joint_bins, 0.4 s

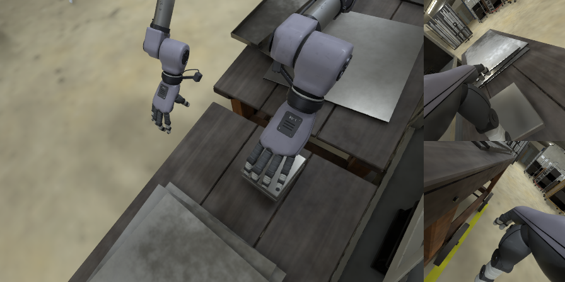R joints 42 -4 7 164 13 -164, 597 -107 647, 0 0 -100, 100 0 0, 96, tips 15 -12 123, 26 105 124, 5 106 125, -16 106 122, -40 102 103. L joints 22 2 80 5 -64 -6, 610 278 841, 2 1 -100, -100 8 -1, 96, tips 15 34 109, 28 -127 109, 5 -127 111, -18 -128 107, -44 -121 87. Torso joints 489. Base. Camera 829 388 1390, -26 -40 -88, -59 79 -18

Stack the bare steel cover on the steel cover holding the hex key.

128 128 128 128 128 128 255 128 128 128 128 128 128 128 128 128 128 128 128 128 128 128 116 141 172 140 97 132 255 128 128 128 128 128 128 128 128 128 128 128 128 128 128 128 128 128 128 128
